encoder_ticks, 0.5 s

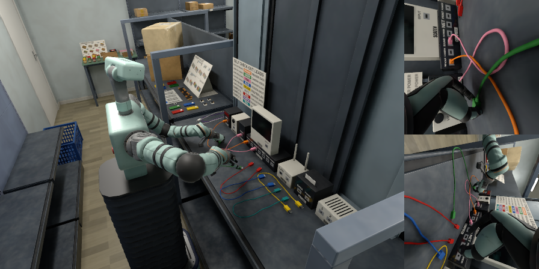R joints 85 92 -106 132 21 -23 28, 437 -259 116, 67 -17 -72, 25 97 1, 18, tips 13 18 104, 13 60 105, 5 36 63. L joints 34 15 -42 100 20 -103 37, 508 94 11, 34 55 -77, -86 52 -1, 4, tips 12 -26 104, 13 -49 105, 6 -36 59. Torso joints 387. Base. Camera -10 -1087 882, 27 80 -53, 93 -36 -7
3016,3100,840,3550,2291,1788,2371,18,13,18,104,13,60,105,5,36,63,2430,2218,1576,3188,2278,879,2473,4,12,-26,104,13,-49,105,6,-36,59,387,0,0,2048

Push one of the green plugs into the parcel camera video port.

3016,3101,840,3550,2291,1788,2371,18,12,18,104,13,60,105,5,36,62,2428,2217,1586,3210,2292,859,2464,0,13,-36,102,15,-40,102,6,-36,55,387,0,0,2048
